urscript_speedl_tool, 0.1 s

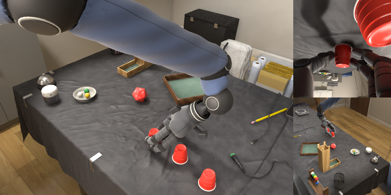R 29 592 580, -59 76 26, -41 0 -91, 39, tips 0 -30 177, 15 35 178, -15 29 178. Camera 623, 0 60 80, 100 1 0

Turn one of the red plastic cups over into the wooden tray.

speedl(in_tool([0.000, 0.000, 0.000, 0.00, 0.00, 0.00]), a=5)
rq_move(219)
set_thumb([0.000, -0.017, 0.001])
set_index([0.000, -0.017, 0.001])
set_middle([0.000, 0.019, 0.001])
